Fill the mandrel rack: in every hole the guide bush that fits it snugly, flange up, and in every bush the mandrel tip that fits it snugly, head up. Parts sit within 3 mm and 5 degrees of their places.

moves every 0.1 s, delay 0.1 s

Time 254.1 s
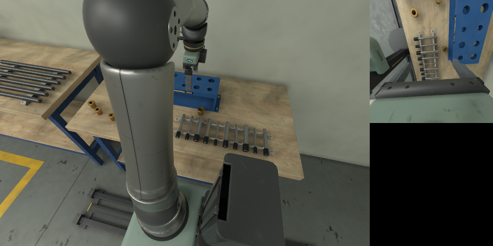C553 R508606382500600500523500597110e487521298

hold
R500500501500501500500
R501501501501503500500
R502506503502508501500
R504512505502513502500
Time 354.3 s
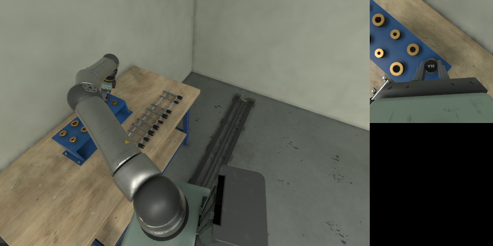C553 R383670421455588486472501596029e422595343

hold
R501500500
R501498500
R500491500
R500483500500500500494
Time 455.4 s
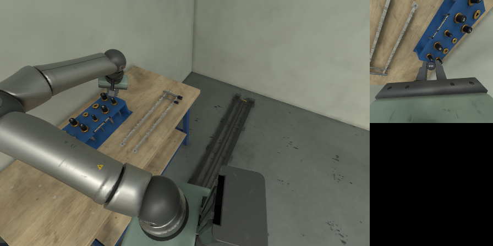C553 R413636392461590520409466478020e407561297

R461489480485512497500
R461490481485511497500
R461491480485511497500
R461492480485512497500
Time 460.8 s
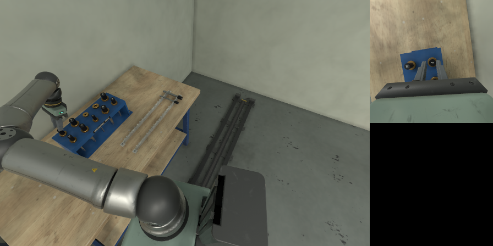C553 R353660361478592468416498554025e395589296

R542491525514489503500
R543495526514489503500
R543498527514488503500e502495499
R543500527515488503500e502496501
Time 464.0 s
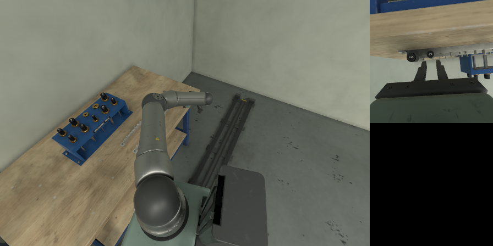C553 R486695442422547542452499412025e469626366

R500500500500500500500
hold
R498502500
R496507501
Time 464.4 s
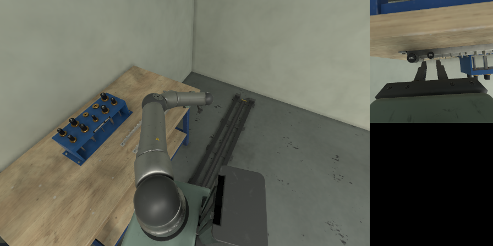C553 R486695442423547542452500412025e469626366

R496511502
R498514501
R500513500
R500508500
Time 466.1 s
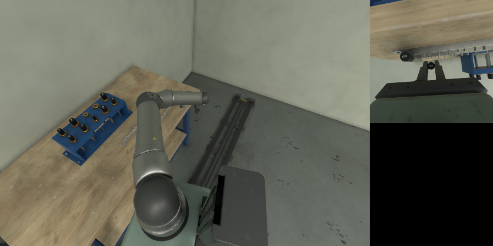C553 R481693441425550543448495415016e464624365

R467474488486512498500
R467474487485512499500
R466474486485512499500
R466474487485511499500
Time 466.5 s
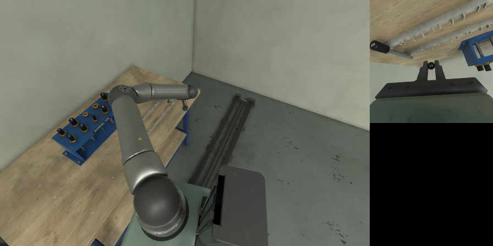C553 R467682435434561544433479429016e443610359

R467473487485511499500
R468474486486512499500
R467473486486512498500
R466474486485511498500e472476470
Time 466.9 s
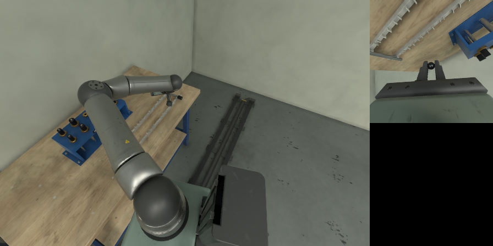C553 R452670429444572540421467448016e428596348

R467474486485511499500e475478470
R467474486486512499500e479479471
R467473486486512498500e482480472
R466473486486512498500e484482473
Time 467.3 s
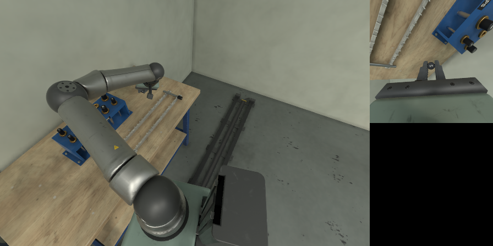C553 R438659423452582532413460471016e417586335

R466473485485512499500e487484475
R466473485485512499500e490486478
R467473485486512499500e492488480
R467472485486512499500e494489483
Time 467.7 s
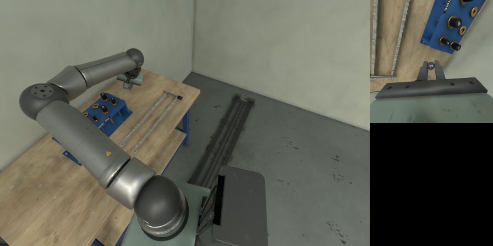C553 R423647416460589521409459497016e411579324

R466473485485512499500e496491487
R466473485485512499500e498492490
R466475485486512499500
R466478485486512499500
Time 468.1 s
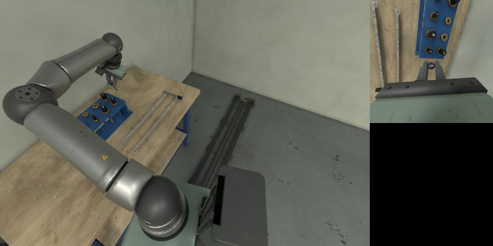C553 R408635409465593508410464523016e409574317

R466484485485512499500
R466490485485512499500
R466496485486512499500
R466501484486512499500
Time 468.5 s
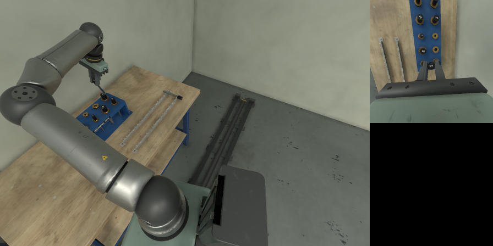C553 R393629402467594493415473546016e409573316

R465504485485512499500
R465506485485512499500
R466507485486512499500
R467507485486511499500
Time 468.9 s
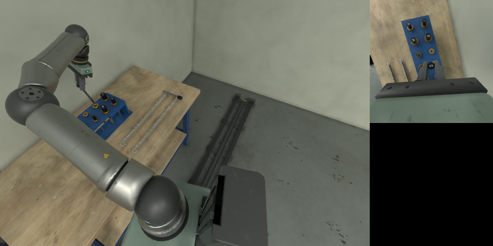C553 R378631395467592479425488565016e408576318

R473506488489509499500e498512507
R481507492492507499500
R489511495
R497513499498501501500
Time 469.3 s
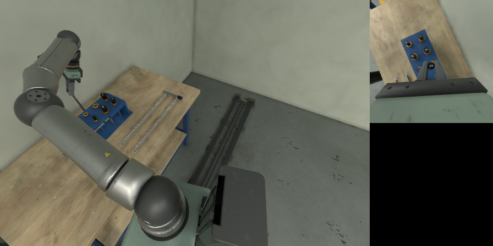C553 R367635391465589469434500575016e408581320

R500509499
R500503500
hold
hold
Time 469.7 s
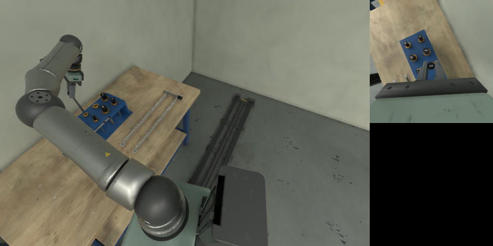C553 R367638390464588468434500575016e407582321

R501503500501500499500
R500506500
R499508500
R500509500
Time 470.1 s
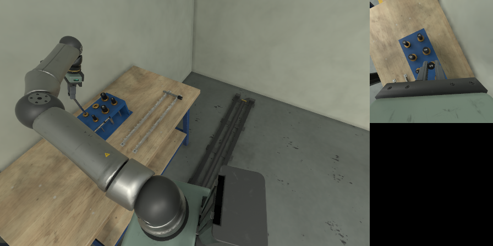C553 R367640390465589469434500575016e407583320

R501514500
R500522500
R500532500
R500538500
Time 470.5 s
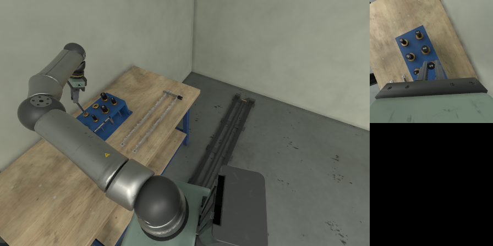C553 R367648390465588469434500575016e406586320

R500541501
R500539500
R500531500
R500522500
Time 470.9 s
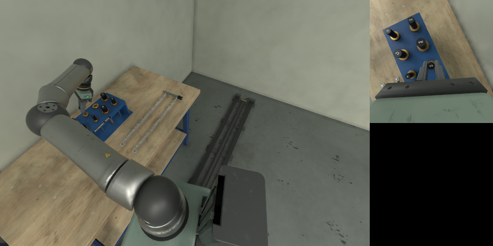C553 R367665390465588469434500575016e404594321

R500512500e498510499
R500506500
hold
R500501500
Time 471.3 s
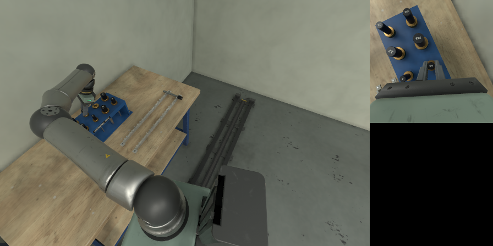C553 R367670391465589469434500575016e403598322

hold
hold
R500501500500500500510
hold
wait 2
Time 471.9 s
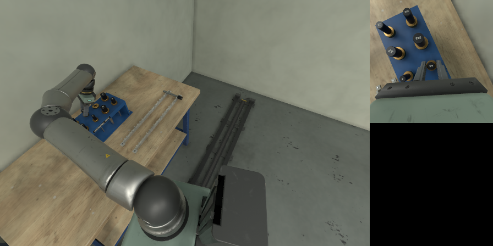C553 R367670391465588469434500575026e403598322

R500495500
R500487500
R501480500501499500504
R504477502502499500500
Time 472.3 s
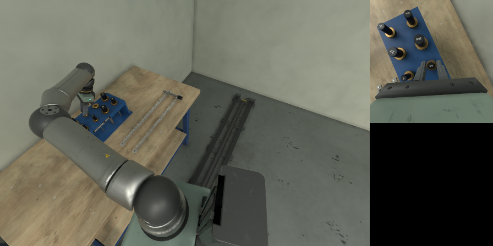C553 R367667391465588469434500575026e403597321

R512478506505496500500
R524483512509493501500
R532488516512490501500
R536492518514488501500
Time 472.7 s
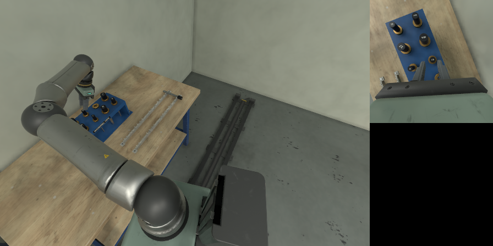C553 R372658393466590474429493571030e404591320

R536494518514488501500
R537496518515488501500e500495498
R537499518515488501500e500498500
R537501518514488501500e501500502
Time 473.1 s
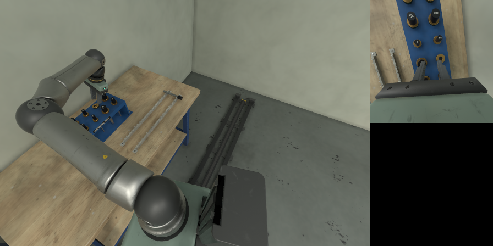C553 R388655401467594488418478554030e404587319

R537503519515488501500
R537506519515488502500
R536509519515488502500
R536511519515488501500
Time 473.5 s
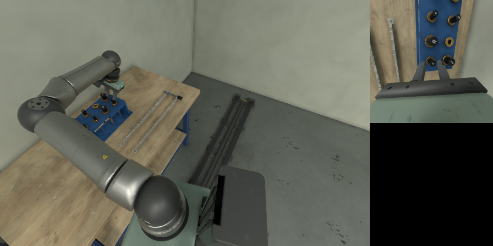C553 R405657410466594503411466531030e405587321

R536513518514488501500e506509513
R537514518514488501500
R536514518515488501500
R536514518515488502500
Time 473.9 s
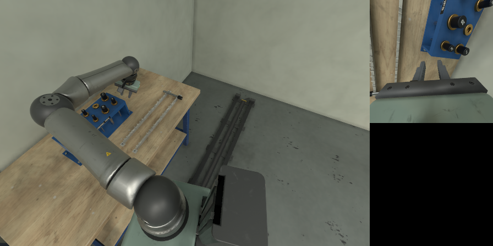C553 R421662418462591517409460506030e408590326

R536515518515488502500
R536515518515488501500e517514524
R535513518515488501500e518517524
R535514518515488502500
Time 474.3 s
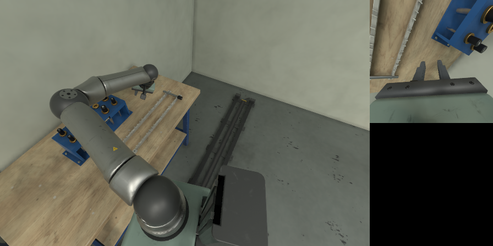C553 R436669426455584530411459480030e415594336

R536514518515488502500
R536513517515488501500
R536513517515488501500
R535514517515487502500
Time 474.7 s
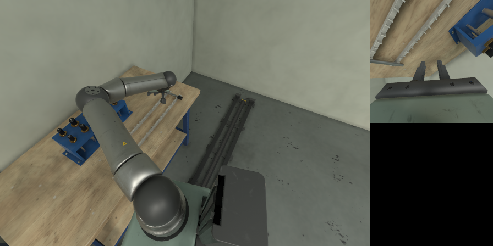C553 R452675434447575538418465455030e426601348

R535514516515488502500
R535513516515488502500
R535512516514488502500
R536514516514488502500
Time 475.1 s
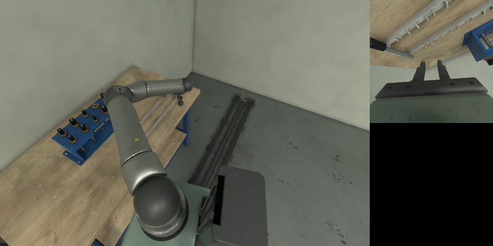C553 R468681441437564543429476434030e443610359

R536514516515488502500e548528514
R536513516515488501500
R533512515514489501500
R527512512511492502500
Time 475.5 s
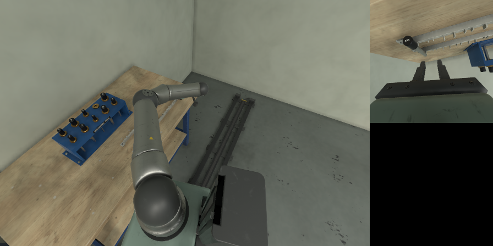C553 R483687449427553543444490418030e464622366

R518513507507495501500
R508513503504497500500
R501510501
R500506500
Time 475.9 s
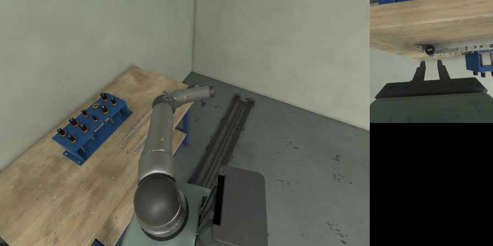C553 R491692452422547542452500412030e480630367

hold
hold
hold
R497505502
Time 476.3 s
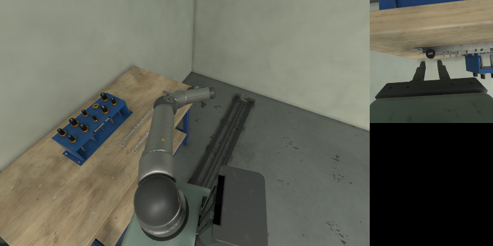C553 R492694452423547542452500412030e480630367

R495512502
R497516501
R499514501
R501511500
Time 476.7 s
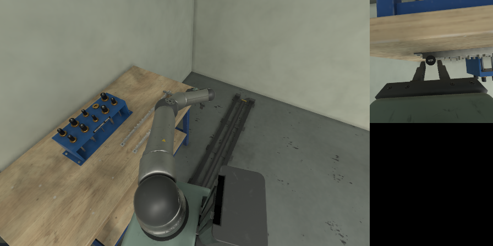C553 R490699453423547542452500412030e481633366

R500505500
R500502500
hold
hold
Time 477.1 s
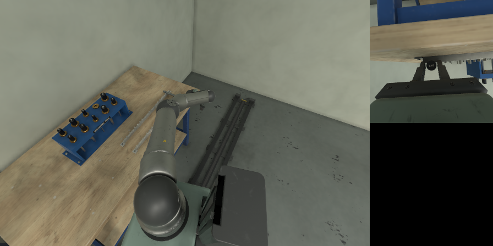C553 R490701453423547542452500412030e483635366

R500500500500500500470
hold
hold
hold
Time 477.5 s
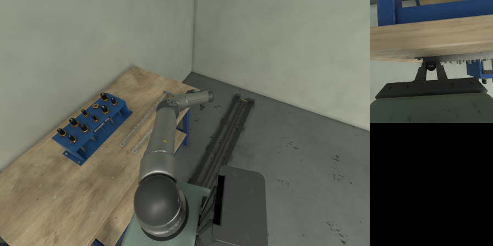C553 R490701453422547542452500412023e483635366

R500498500
R500491500
R499483500500501500500
R494480498498502501500
R488480496495504501500
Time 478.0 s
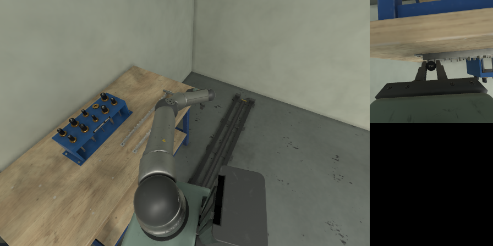C553 R490698453423548543451500413023e480632366

R479479493491508500500
R472478490487511499500
R468477489486512499500
R468477489485512500500
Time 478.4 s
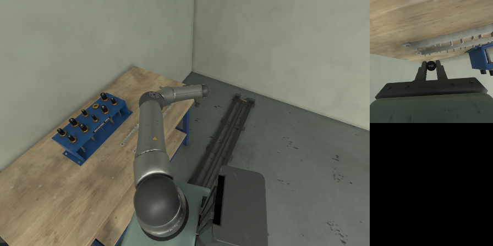C553 R482689450429554545442489420023e464622366

R467477488485512500500
R468476488486512499500e459475484
R468476488486512499500e461475481
R468477488486512500500e465477480
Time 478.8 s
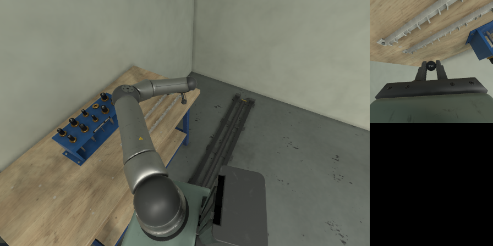C553 R468678444438565544427474436023e443609359

R467476488486512500500e468477479
R467477487485512499500e471477478
R468476488486512499500
R468476488486512500500
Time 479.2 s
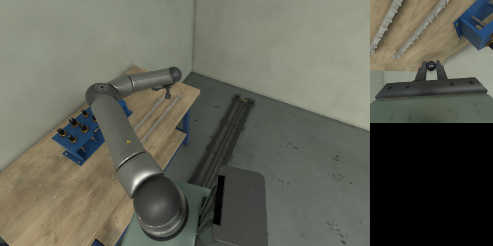C553 R453669439447575539417463459023e429599349

R467476487486512500500
R468476487486512500500
R468477487486513500500
R468476487486513499500e486488482
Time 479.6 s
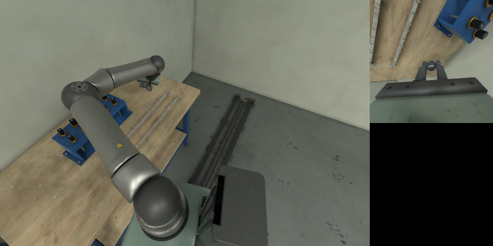C553 R439659433455584530411458484023e420590340

R467476486486512499500e488491484
R466476486485512500500
R467476487485512500500
R467475487486512500500
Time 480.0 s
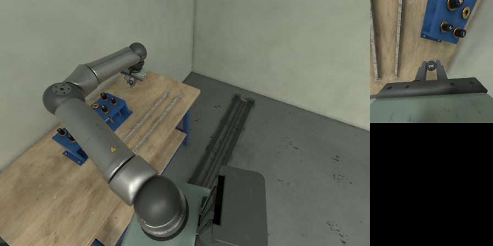C553 R425649427461590519410459511023e415585332

R468475486486513500500
R467476486486513500500
R466476487486512499500
R467476486485512499500
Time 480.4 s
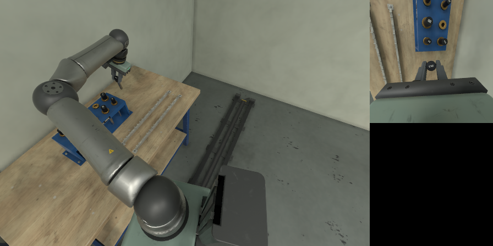C553 R410638421464593506414465537023e414581329

R468478486485513500500
R467481486486513500500e503499504
R466488486486512500500
R466496486486512500500
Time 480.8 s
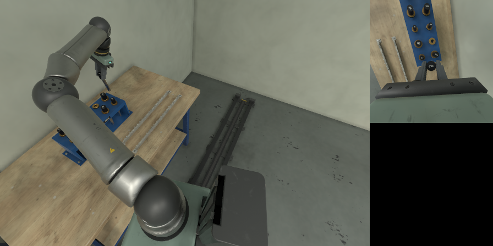C553 R396629415466594491423477559023e415579330

R467503487486513500500
R467510487486512499500
R472514489488510499500
R480515492491508500500
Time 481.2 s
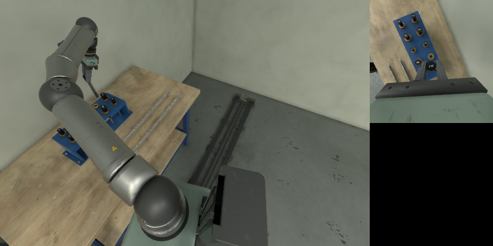C553 R381630408464591477435493576023e416582333

R489515496495505501500
R497515499
R500509500500500500500
hold
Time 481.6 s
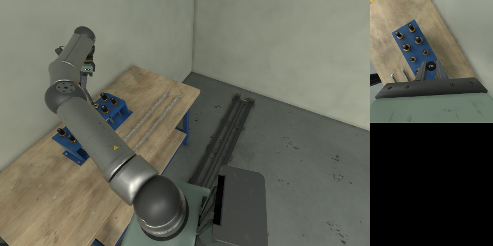C553 R375637406462588472441500581023e416586334

hold
hold
R500500499502500497500
R499500499504500494500
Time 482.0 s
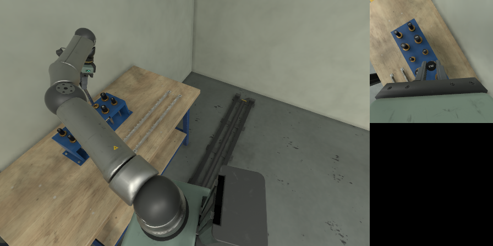C553 R375638406463589473441500581023e415586334

R499500499503500495500
hold
hold
hold
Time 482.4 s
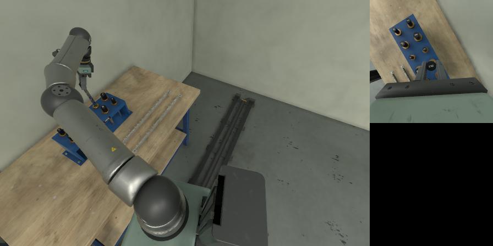C553 R375638406468592476441501581023e414587332

R500503499
R500506499
R499507499
R500509500
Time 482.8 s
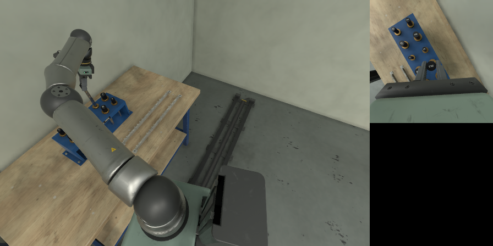C553 R375640406468592476441501581023e413587331

R500514500
R500521500
R500530500
R500538499
